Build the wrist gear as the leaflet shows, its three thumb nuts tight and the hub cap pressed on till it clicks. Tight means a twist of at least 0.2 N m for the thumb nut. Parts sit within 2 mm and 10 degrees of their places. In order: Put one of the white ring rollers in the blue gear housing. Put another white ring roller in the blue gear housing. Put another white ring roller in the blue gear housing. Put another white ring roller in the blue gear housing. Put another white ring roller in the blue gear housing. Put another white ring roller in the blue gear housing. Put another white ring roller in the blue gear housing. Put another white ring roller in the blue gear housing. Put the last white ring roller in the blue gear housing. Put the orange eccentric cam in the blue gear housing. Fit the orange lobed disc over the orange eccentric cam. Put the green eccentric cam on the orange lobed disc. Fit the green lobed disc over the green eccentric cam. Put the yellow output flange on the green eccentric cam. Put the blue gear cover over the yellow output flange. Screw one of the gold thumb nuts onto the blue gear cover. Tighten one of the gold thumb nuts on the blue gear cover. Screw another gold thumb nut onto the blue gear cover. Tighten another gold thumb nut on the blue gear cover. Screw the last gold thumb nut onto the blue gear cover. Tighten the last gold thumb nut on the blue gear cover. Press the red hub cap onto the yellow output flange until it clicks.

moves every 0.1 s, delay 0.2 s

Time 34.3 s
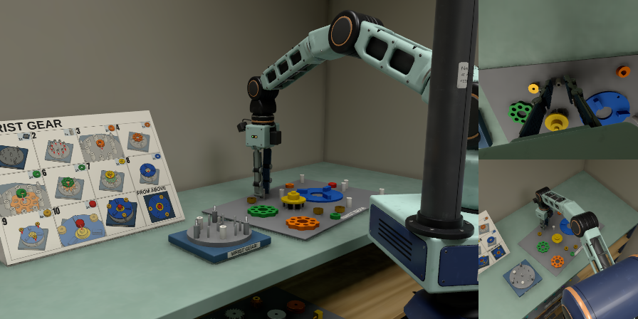C511 R516585587500600500551500586030e562483519

hold
hold
hold
hold
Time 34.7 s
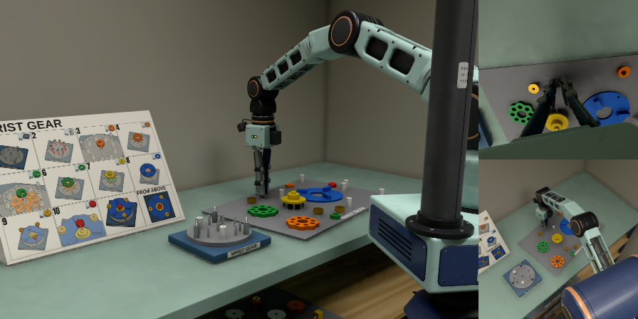C511 R516585587500600500551500586013e562483519

R500500500500500500496
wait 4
R500496500
R500491500
R499485498
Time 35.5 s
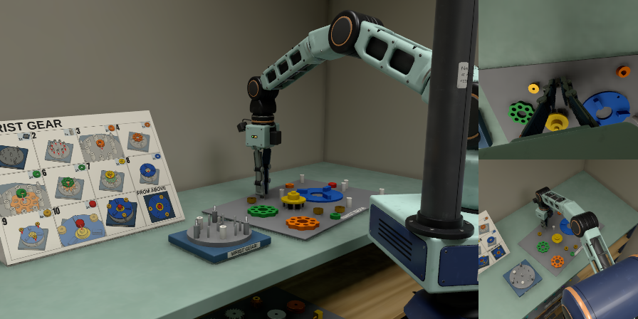C511 R516585587500600500551500586013e562483519

R498481494
R496478487500499500500
R493477480500498500500
R490477472499497500500
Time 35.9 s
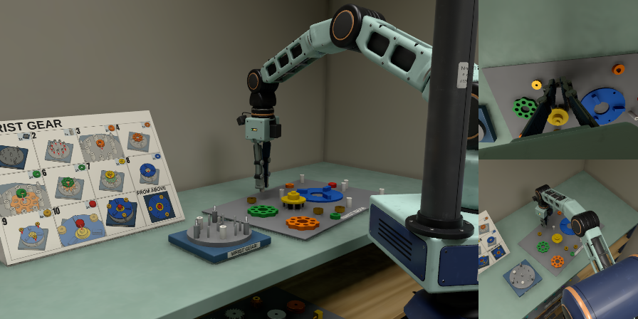C511 R515578586500600500551500586013e562479517

R487481467499497499500
R485486463499497499500
R485491461
R485495460500498500500
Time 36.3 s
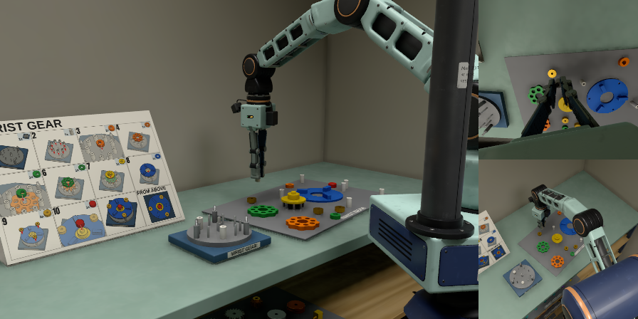C511 R511569574500600500548500588013e562468510

R486498460500497500500
R486499460499497500500
R486500461499497500500
R486500461
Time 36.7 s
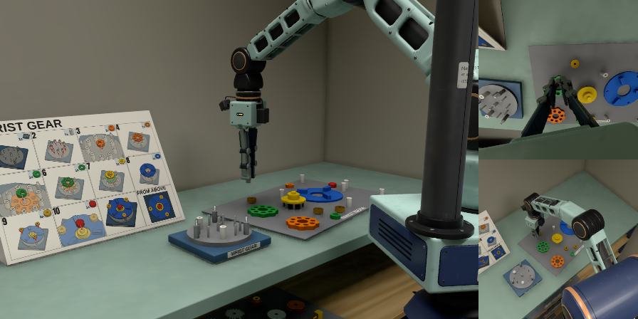C511 R504566554500600500544500590013e561457499

R487500460499498500500
R487501461499497500500
R486501461500497500500
R486500462500497500500
